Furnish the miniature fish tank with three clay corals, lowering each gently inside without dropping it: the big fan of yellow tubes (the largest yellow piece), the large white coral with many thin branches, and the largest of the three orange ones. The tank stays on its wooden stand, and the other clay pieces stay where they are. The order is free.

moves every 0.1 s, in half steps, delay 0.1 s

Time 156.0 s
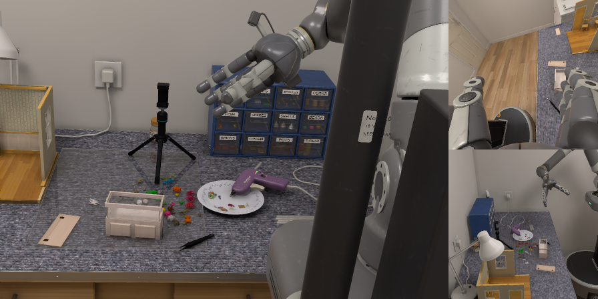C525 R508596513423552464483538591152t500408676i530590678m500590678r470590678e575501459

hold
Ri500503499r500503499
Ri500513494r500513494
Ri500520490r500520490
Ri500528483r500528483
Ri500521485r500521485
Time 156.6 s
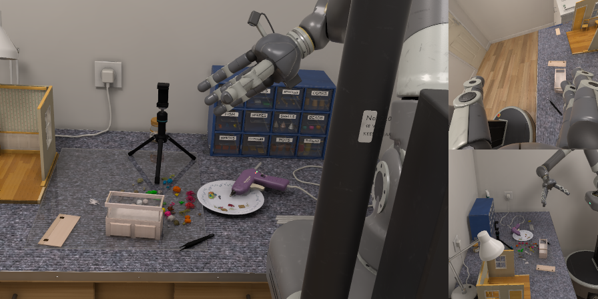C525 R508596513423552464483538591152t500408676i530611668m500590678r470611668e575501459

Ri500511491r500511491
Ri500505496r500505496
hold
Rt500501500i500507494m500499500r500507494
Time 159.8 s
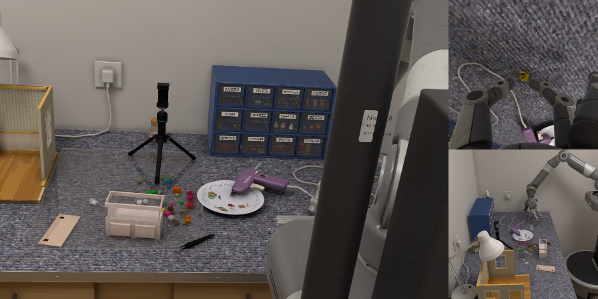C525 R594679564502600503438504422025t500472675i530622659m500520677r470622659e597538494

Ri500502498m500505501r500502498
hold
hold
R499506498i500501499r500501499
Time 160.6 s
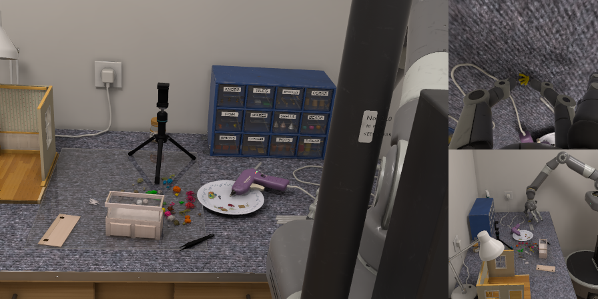C525 R593683564503600503438504422028t500473676i530625657m500524678r470625657e596540496

R500518500
R500512500
hold
hold
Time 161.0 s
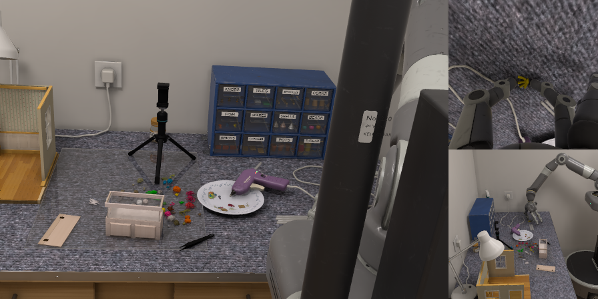C525 R593686564503600503438504422027t500473676i530625657m500524677r470625657e596542497

Rt500504500m500496500
hold
Rt500504500
Rt500504501m500497501
Rt500504501m500497501
Rt500505500m500496501
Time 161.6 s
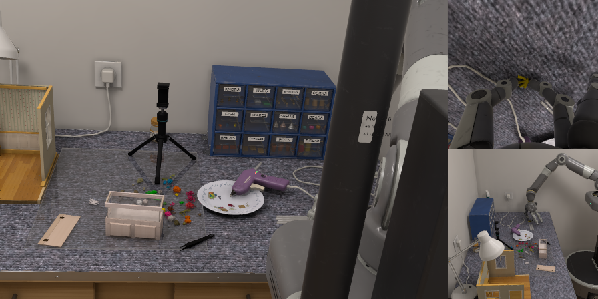C525 R593686564503600503438504422019t500478676i530625657m500521678r470625657e596542497

Rt500506500m500495500
Rt500506500m500495500
Rt500505500m500495500
Rt500506500m500500501
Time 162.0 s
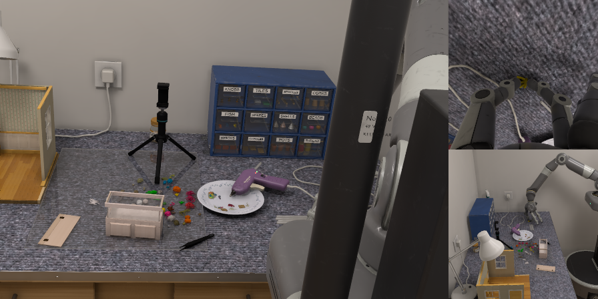C525 R593686564503600503438504422010t500484676i530625657m500517678r470625657e596542497

Rt500506500m500501500
Rt500502499m500497499
Rt500504497i500496503m500491497r500496503
Rt500504497i500493506m500490497r500493506
Ri500493506r500492506
Ri500492506r500492506
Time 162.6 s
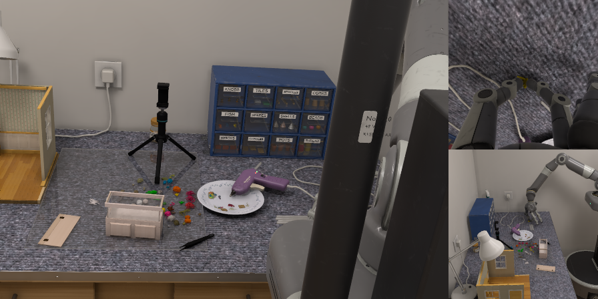C525 R593686564503600503438504422005t500487675i530620661m500516678r470620661e596542497

Ri500492506r500492506
Ri500492506r500492505
R502498499i500492505r500492505
R502490499r500493505
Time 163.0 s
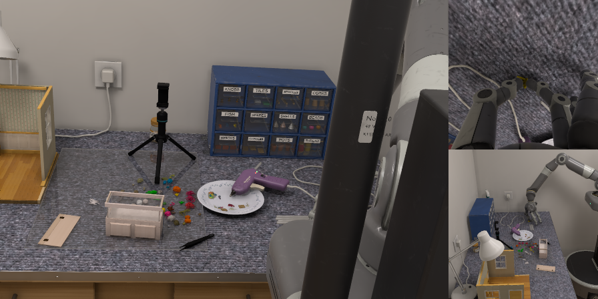C525 R593686564503600503438504422005t500487675i530611668m500516678r470610668e596542497

R500480500
R500474500t500506498i500496502m500492497r500496502
R500476500i500494503r500496502
R500482500i500492504r500496502
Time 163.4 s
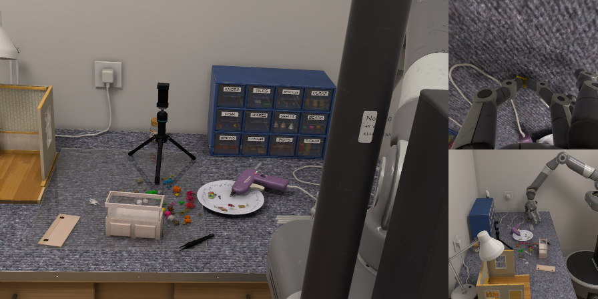C525 R593682564503600503438505422005t500487676i530605671m500515678r470604672e596540496

R500492500i500493504r500494503
R500498500
Ri500497502r500495502
hold
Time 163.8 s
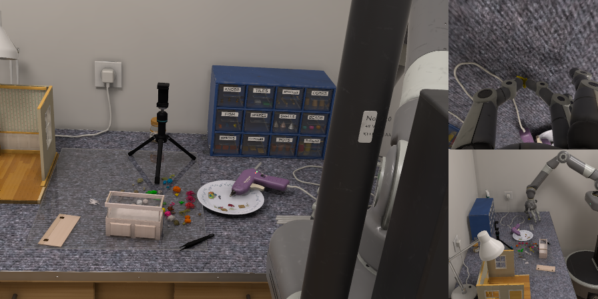C525 R593680564503600503438504422004t500487676i530597675m500515678r470598675e596538495

R500498500
R499492498500502500500
R494480499500506500500
R483466496501508502500
